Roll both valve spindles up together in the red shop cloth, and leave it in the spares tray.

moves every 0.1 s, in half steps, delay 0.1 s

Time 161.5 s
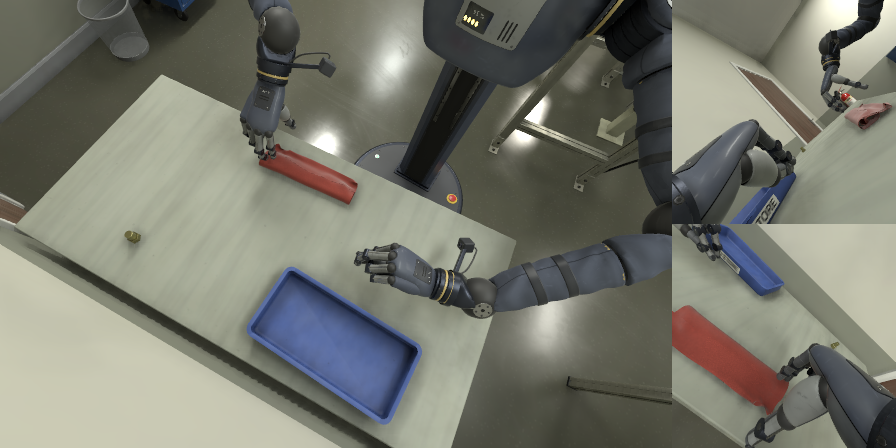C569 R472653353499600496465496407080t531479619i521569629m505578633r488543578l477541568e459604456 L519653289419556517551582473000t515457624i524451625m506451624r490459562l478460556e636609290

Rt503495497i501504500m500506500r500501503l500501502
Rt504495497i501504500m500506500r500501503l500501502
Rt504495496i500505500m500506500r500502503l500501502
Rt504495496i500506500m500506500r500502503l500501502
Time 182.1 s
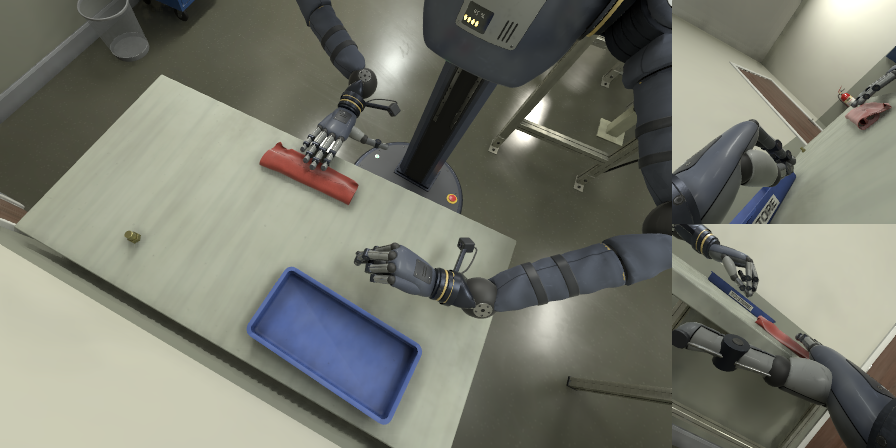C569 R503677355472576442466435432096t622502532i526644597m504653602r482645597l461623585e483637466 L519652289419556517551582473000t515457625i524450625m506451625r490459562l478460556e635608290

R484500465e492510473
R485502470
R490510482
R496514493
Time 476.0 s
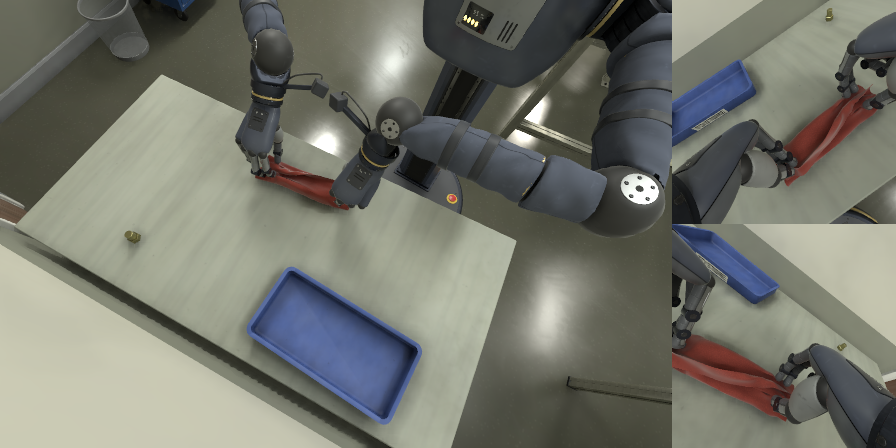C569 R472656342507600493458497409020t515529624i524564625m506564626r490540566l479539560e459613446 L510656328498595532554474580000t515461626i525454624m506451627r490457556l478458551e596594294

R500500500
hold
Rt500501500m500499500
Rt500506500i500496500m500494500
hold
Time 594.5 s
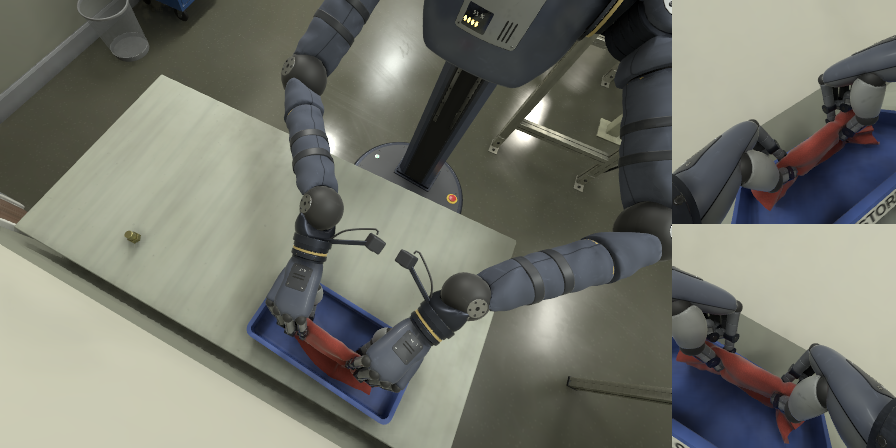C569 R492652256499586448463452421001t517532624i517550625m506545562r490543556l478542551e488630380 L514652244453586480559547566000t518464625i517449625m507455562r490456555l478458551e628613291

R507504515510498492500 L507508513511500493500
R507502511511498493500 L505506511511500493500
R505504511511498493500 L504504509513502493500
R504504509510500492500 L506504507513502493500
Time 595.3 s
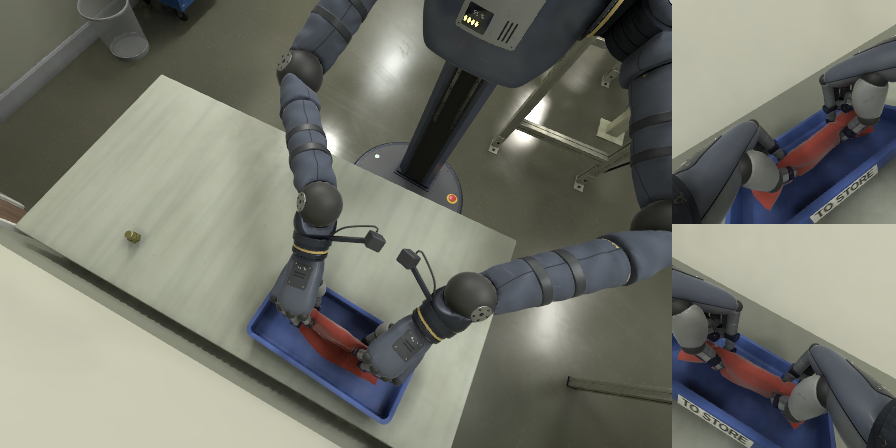C569 R495655261509593464459470414001t517532624i517550625m507545562r490543556l478542551e486627378 L517656248462593496563529572000t518464625i517449625m507455562r490456555l478458551e627605289

R501502504512500491500 L501504504511500493500
R501502504511500493500 L501502504511500493500
R500502502511500493500 L503504503511500493500
R502502502510500492500 L500504502511500493500
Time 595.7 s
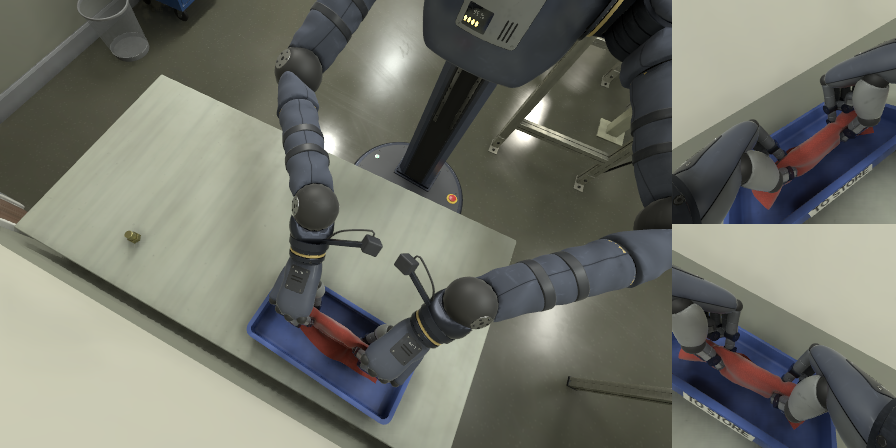C569 R495656261513595472457480412001t517532624i517550625m507545562r490543556l478542551e486624376 L517657248467594504564519574000t518464625i517449625m507455562r490456555l478458551e625602288

R502502502510498492500 L500504502511500493500
R502502502509498494500 L500506502511502493500
R502500502509500494500 L500506502509502494500
R502500500509500494500 L500506502509500494500
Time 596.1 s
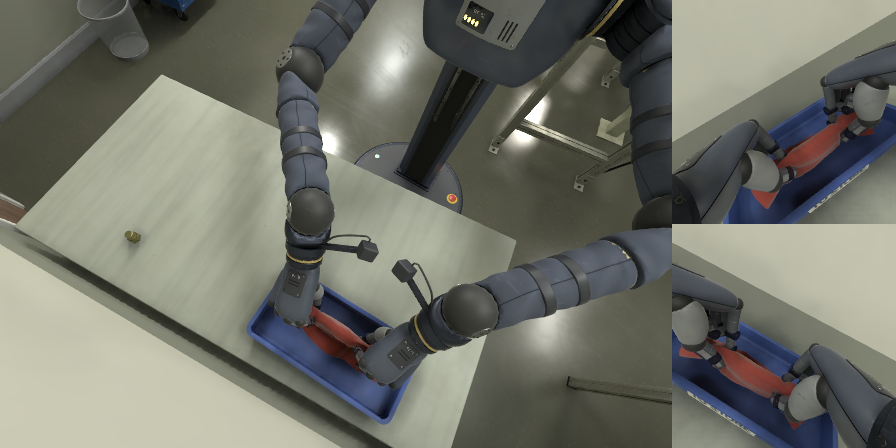C569 R495657262518596479457489411001t518532624i517550625m506545562r490543556l478542551e487622373 L517657249471595511565511575000t518464625i517449625m507455562r490456555l478458551e622600288

R500500498509498494500 L500506502509500494500
R500500498507498494500 L498508502507500494500
R502500498505500497500 L498508500507500496500
R502500500503500497500
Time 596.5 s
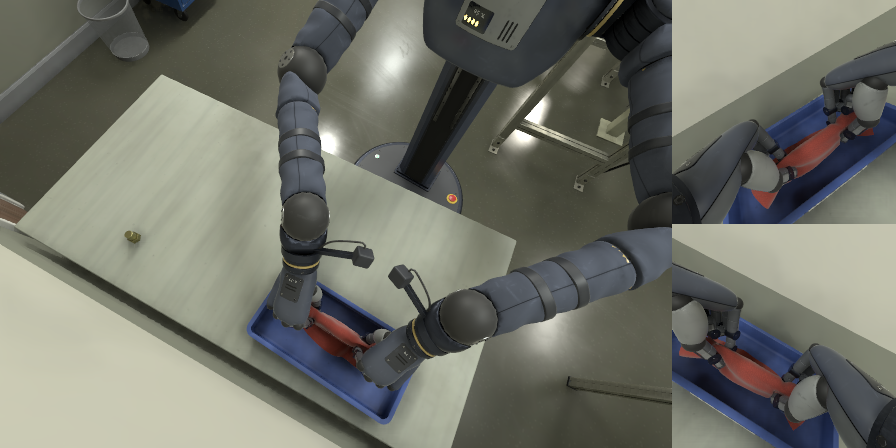C569 R495658262521596485457495410001t517532624i517550625m506545562r490543556l478542551e489620371 L517658249475595517565504576000t518464625i517449625m507455562r490456555l478458551e620599288

R502498500
hold
hold
R502496500500500500500
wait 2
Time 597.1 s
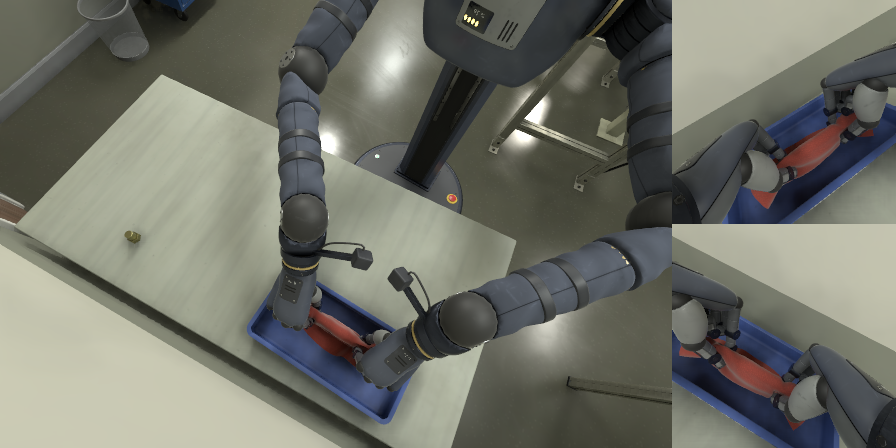C569 R495658262522596486457496410000t517532624i517550625m506545562r490543556l478542551e489620371 L517658249475595518565503576000t518465625i517449625m507455562r490456555l478458551e620600288

hold
hold
R500498498503500497500 L498508502502500498500
R500500498505500497500 L498510502505500497500
R499500496507500496500 L498512500507500494500
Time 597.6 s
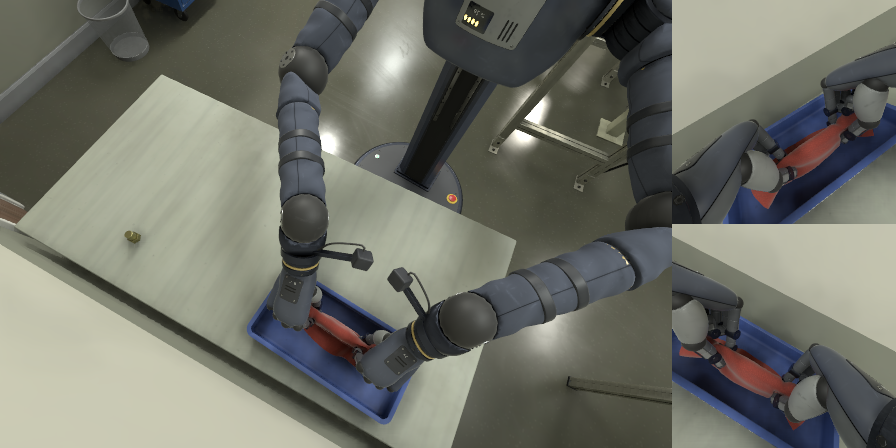C569 R495658262523596487456498410000t517532624i517550625m506545562r490543556l478542551e489619370 L517658249475595518565502576000t518464625i517449625m507455562r490456555l478458551e619599288

R499500496509500494500 L498512500509500494500
R499500496509500494500 L498514500509500494500
R500502498509498494500 L498516500511502493500
R500502498509498494500 L500518500511502493500
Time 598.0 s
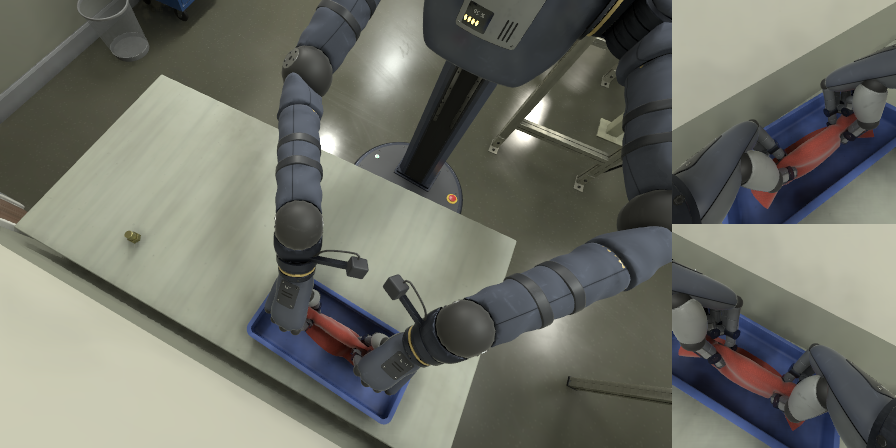C569 R495659261527596493456506410000t517532624i517550625m506545562r490543556l478542551e492616367 L517658248479595525565495576000t518465625i517449625m507455562r490456555l478458551e615600289

R499502496509500496500 L500518502509500494500
R499500496507500496500 L501520504507500494500i505524489
R502498498505500497500i505475488 L501520504507500494500
R502498500503500497500 L501520504
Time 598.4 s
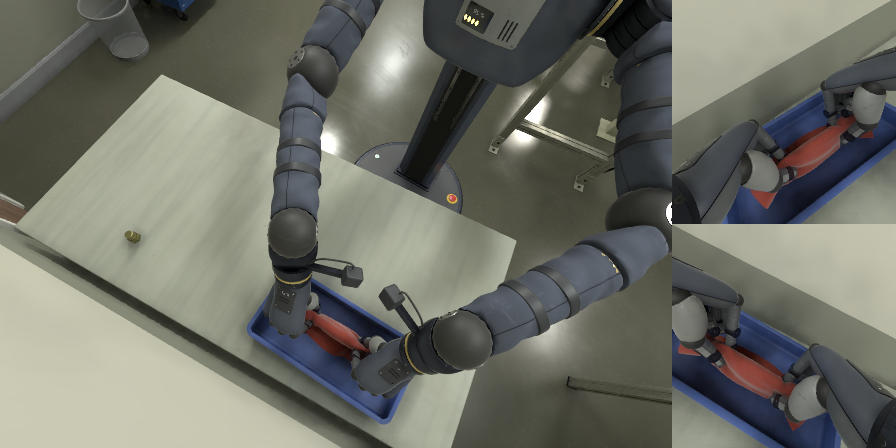C569 R495660261530595499457512411000t517532624i517550625m506545562r490543556l478542551e494613364 L517659248482594531565488575000t518465625i517449625m507455562r490456555l478458551e611600290

Li505524488
hold
hold
hold
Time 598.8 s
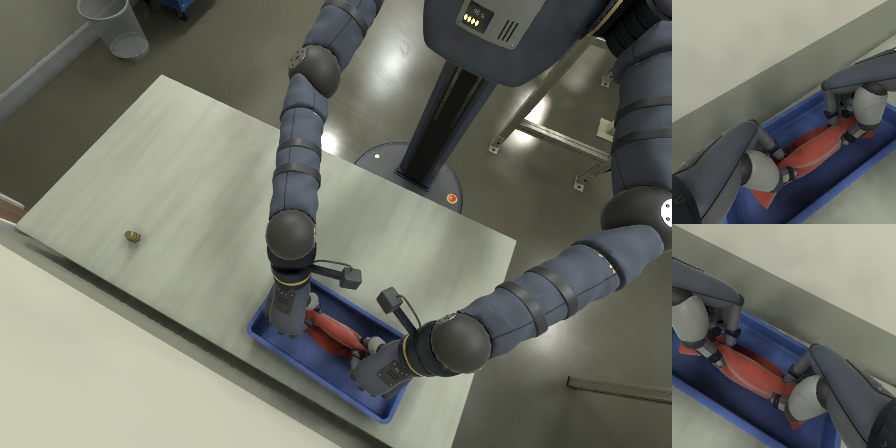C569 R495660262531595500457514411001t517531624i517550625m506545562r490543556l478542551e494613364 L517659248483593532565486575000t518465625i517450625m507455562r490456555l478458551e611600290

hold
hold
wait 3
Lt500474490i505523489m500500501
Li504522490r500500501
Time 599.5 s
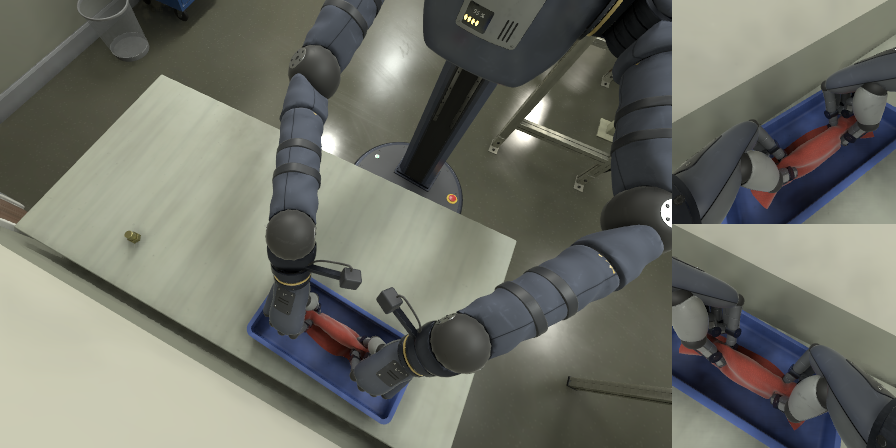C569 R495660262531595500457514411001t517531624i517550625m506545562r490543556l478542551e494613364 L517659248483593532565486575000t518465625i517449625m507455562r490456555l478458551e611600290

Lt499475490
Lt500474490i505523489
Lt500472489i505524488
hold
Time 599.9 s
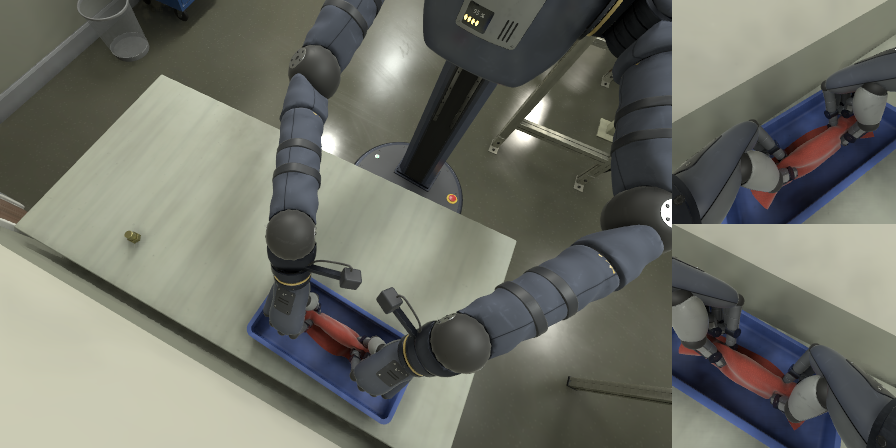C569 R495660262531595500457514411001t517531624i517550625m506545562r490543556l478542551e494613364 L517659248483593532565486575000t518465625i517449625m507455563r490456556l478458551e611600290

hold
hold
Lt500474490i505523489
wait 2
Lt499475490i504522490
hold
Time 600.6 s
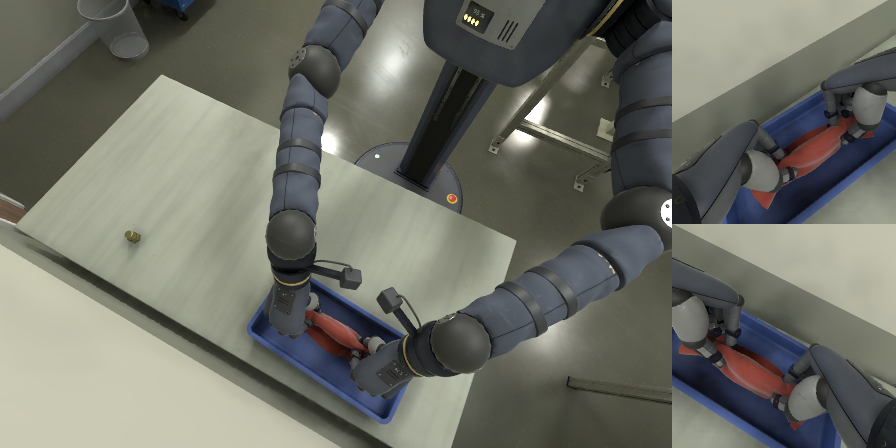C569 R495660262531595500457514411001t517531624i517550625m506545562r490543556l478542551e494613364 L517659248483593532565486575000t518465625i517449625m507455563r490456556l478458551e611600290

Lr500501500
Lt499474490
Lt500473490i505523489
Lt500472489i505524488
hold
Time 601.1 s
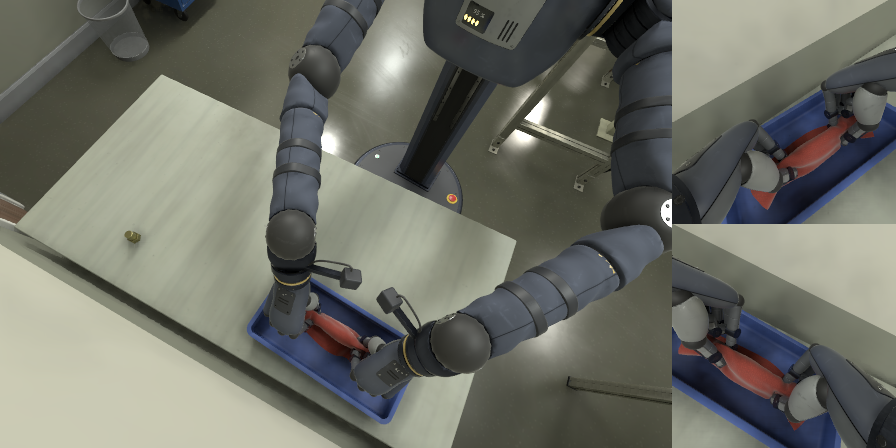C569 R495660262531595500457514411001t517531624i517550625m506545562r490543556l478542551e494613364 L517659248483593532565486575000t518465625i517450625m507455563r490457556l478458551e611600290

hold
R496496493500500500500t500521493i504478490m500500501 L500512498t500475490i504521490l500500501
R493496487t499508497i501496497m500499505r500498504l501499503 L496506491t498490495i501504497m500501504r500502502
R492494483t498491500i499518501m500501507r501496505l501497505 L493504485t497510499i499483500m500500507r500502506l501502505
R490494484t498483500i498525501m500499509r500498508l501498507 L490504484t497518500i499476501m500501509l501502507
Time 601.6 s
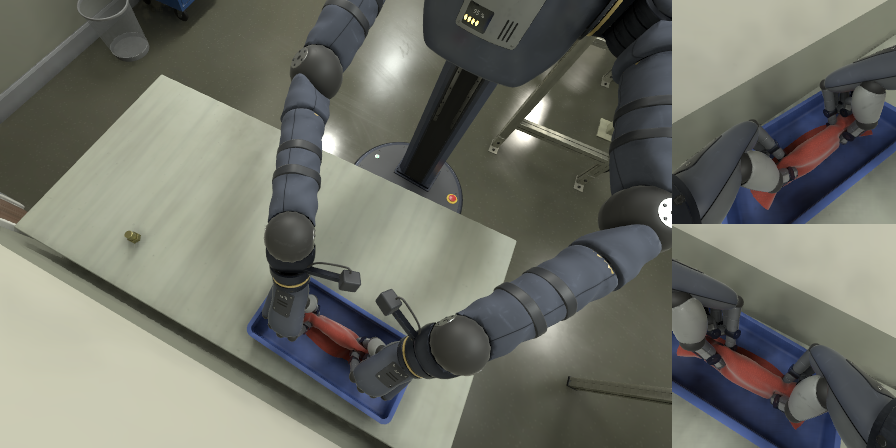C569 R494660260531595500457514411001t517532624i517552625m507544565r490542558l478541553e497611361 L516659247483593532565486575000t518465625i517448625m507456565r490459558l478458552e608600290

R492496490t498482500i499526499m500498506e509474486 L493502487t497519500i498475500m499501507
R493500495t499490500i499516498m500499504l500500503e502480491 L496498493t499511500i499486500r500500502l500501504
Rt500497500i500507499r500500502l500500502 Lt500503499i500496499m500500502r500500502l500500502
Ri500500501 Li500501500r500500502l500500501
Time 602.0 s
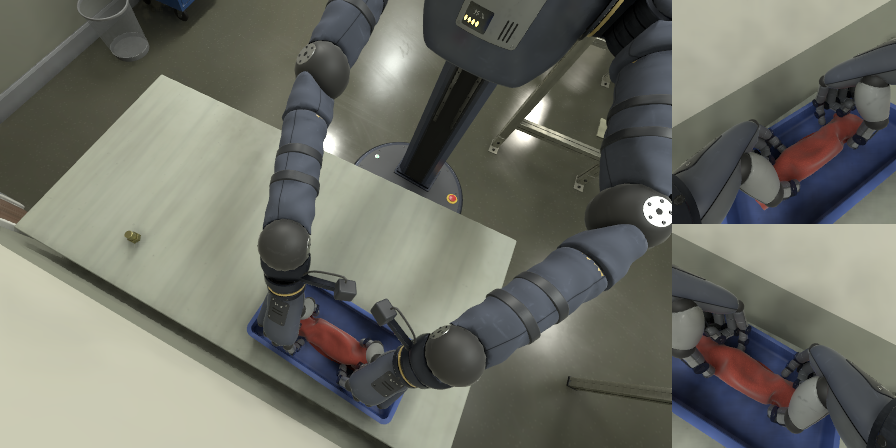C569 R493659257531595500457514411032t515514624i515580625m507543573r490540565l479539559e498606359 L515659245484593532565486575029t515483624i515422625m506457574r490460563l479461559e605600291

Rt500501500i500498501 Lt500499500r500500502
Lr500500502
hold
hold
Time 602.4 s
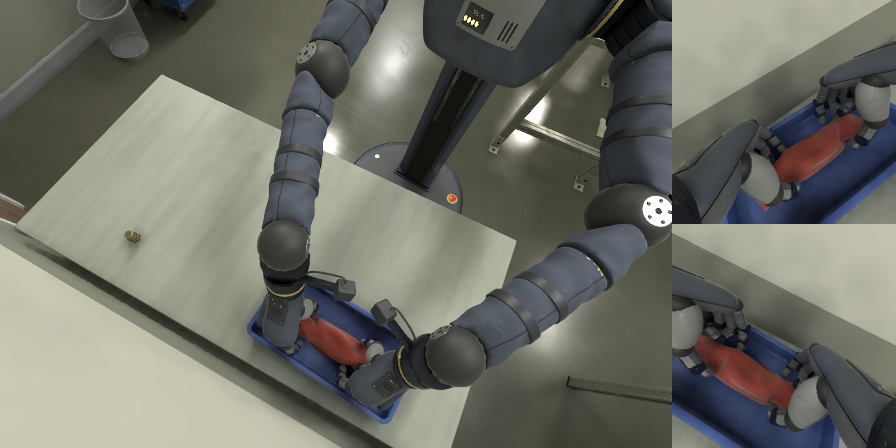C569 R493659257531595500457514411031t515515624i515579626m507544574r490540566l479539560e498606359 L515659244483593532565486575027t515482624i515423625m506457574r490460566l479461559e605600291

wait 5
R500492500t500494500i500506500 L498494500t500507500i500494500
R500484498 L498488498
R500480498 L498482498i500495500
R502478500e492484500 L500478500
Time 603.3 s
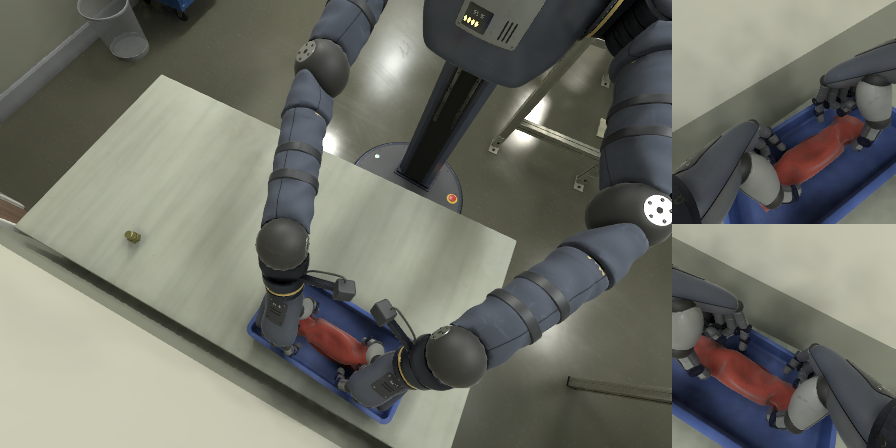C569 R493656257531595500457514411039t515510624i515584626m507544574r490540566l479539560e498605359 L514657244483593532565486575036t515488624i515418625m506457574r490460566l479461559e605599291

R500474500 L500472502
R500470500 L500468502
R503464505497500503500 L503462505496500501500
R505454511493500506500 L508456508493500504500
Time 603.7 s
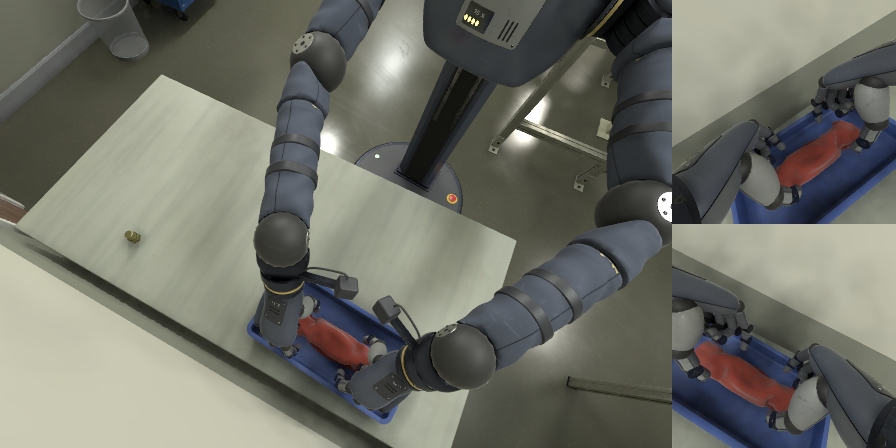C569 R493650257530596499457512411039t515510624i515584626m507544574r490540566l479539560e494603360 L515650245483594531565487575037t515489624i515417625m506457574r490460566l479461559e607595290

R506450519489500507500 L511450512491500506500
R509450523487500505500 L514450517489500507500
R508460527489500505500 L517458521489500507500
R508468529491500504500 L520468524491500506500
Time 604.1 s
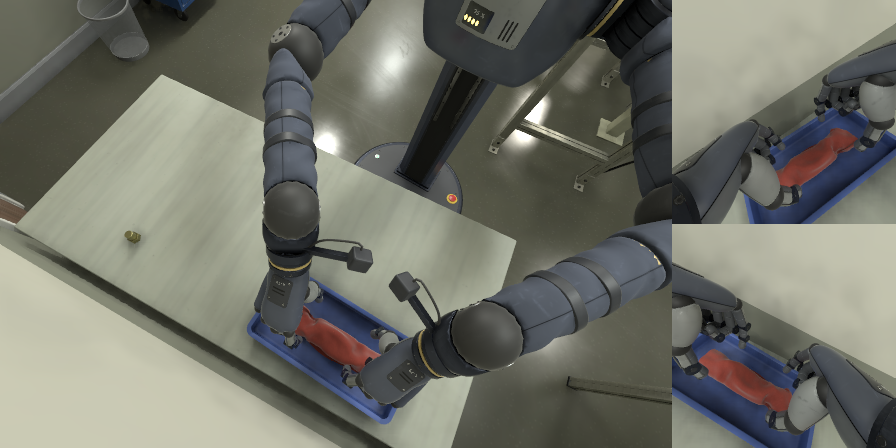C569 R494640262525596490456502410039t515510624i515584626m507544574r490540566l479539560e484606367 L517640248479595523565496576037t515489624i515417625m506457574r490460566l479461559e618591287

R509472533493498504500 L520472526491500506500e548480494
R511474539493498504500 L523476528493500504500e546478496
R511476543493500504500 L528478533493500504500
R512478546495500503500 L531480536495502503500
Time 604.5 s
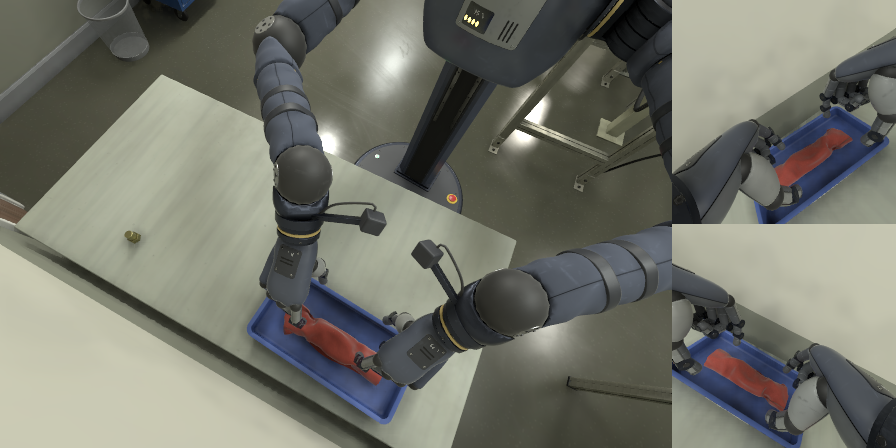C569 R497634270522596484456495410039t515510624i515584626m507544574r490540566l479539560e477608375 L522635254475595517565504576037t515489624i515417625m506457574r490460566l479461559e629587286

R514480546495500503500 L531482538495502503500
R517484548497500503500 L533486538495500503500
R515488548496500501500 L533490538
R513492548 L531494538498500500500
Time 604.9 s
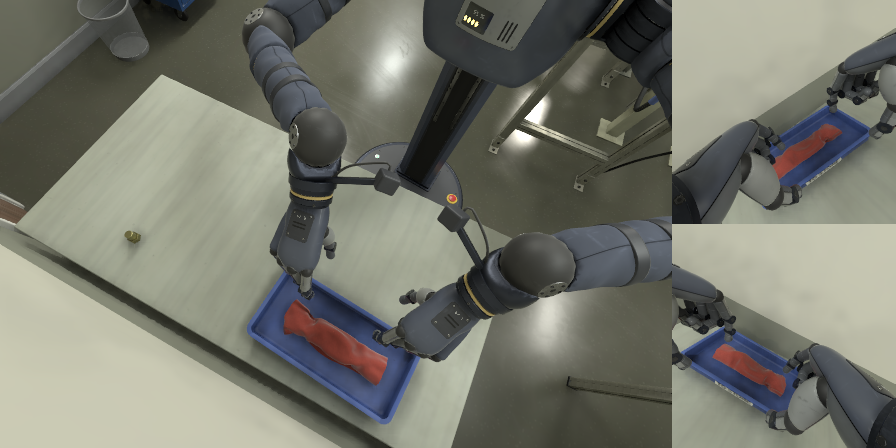C569 R500630280520596480456491411039t515510624i515584626m507544574r490540566l479539560e472611383 L529631262473595513565508576037t515489624i515417625m506457574r490460566l479461559e639585287

R510494547498500500500 L529496537498500500500
R511496541 L524498534498500500500
R508500525 L515498521
hold
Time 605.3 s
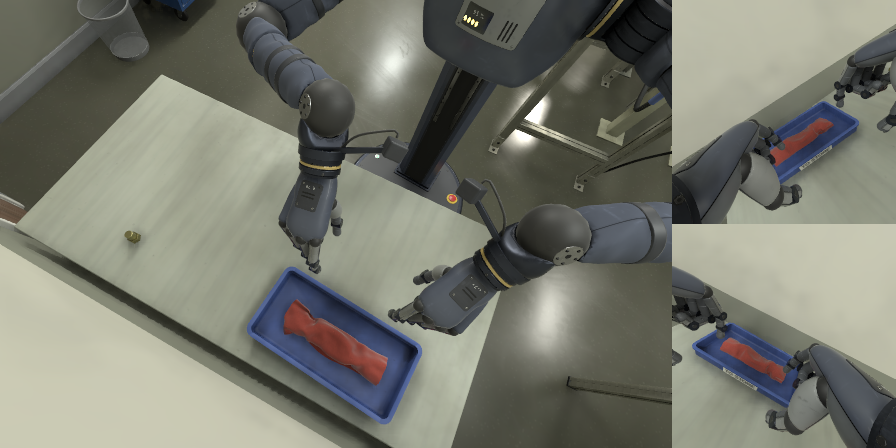C569 R502629288519596479456489411039t515510624i515584626m507544574r490540566l479539560e468612389 L534631269472596511564510576037t515489624i515417625m506457574r490460566l479461559e645585288

hold
hold
hold
hold
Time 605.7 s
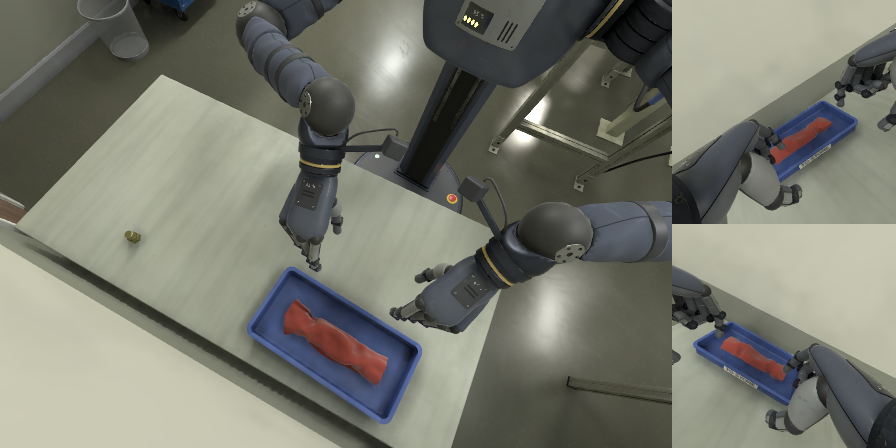C569 R502630288519596479456490411039t515510624i515584626m507544574r490540566l479539560e468612389 L534631269473596511565509576037t515489624i515417625m506457574r490460566l479461559e645585288

hold
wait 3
L500498502
hold
hold
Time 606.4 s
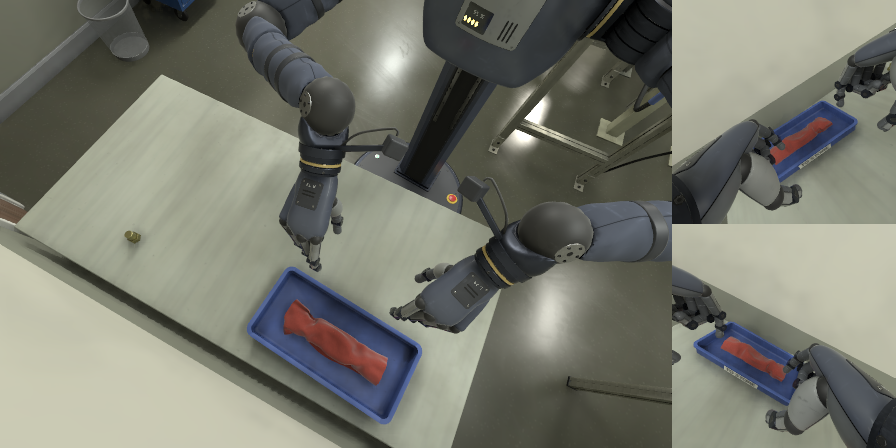C569 R502629288519596479456490411039t515510624i515584626m507544574r490540566l479539560e469612389 L534631269473596511565509576037t515489624i515417625m506457574r490460566l479461559e645585288

hold
hold
hold
hold
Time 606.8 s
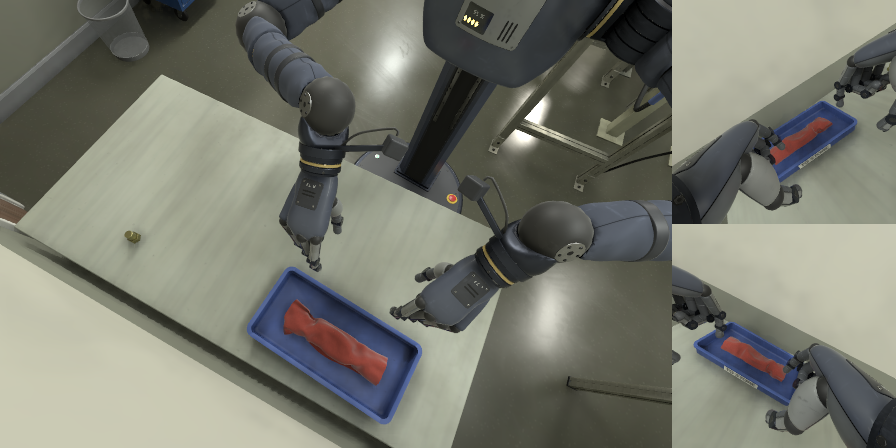C569 R502629288519596479456490411039t515510624i515584626m507544574r490540566l479539560e469612389 L534631269473596511565509576037t515489624i515417625m506457574r490460566l479461559e645585288

hold
hold
hold
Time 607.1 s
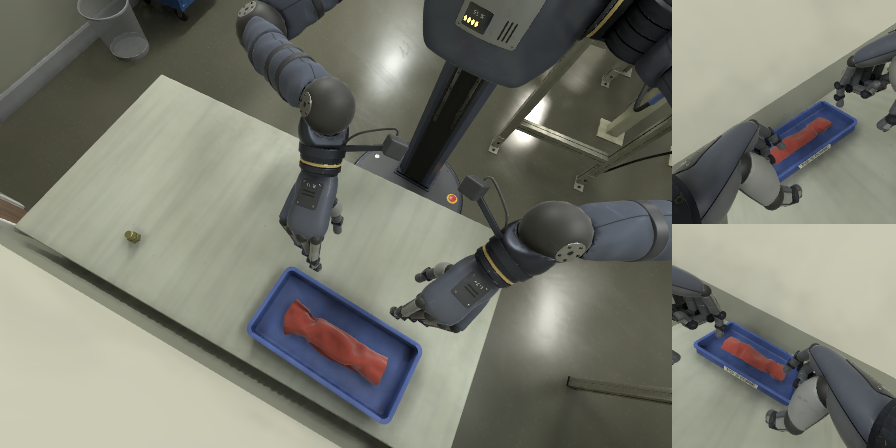C569 R502629288519596479456490411039t515510624i515584626m507544574r490540566l479539560e469612389 L534630269473596511565509576037t515489624i515417625m506457574r490460566l479461559e645585288

hold
hold
hold
hold
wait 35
done
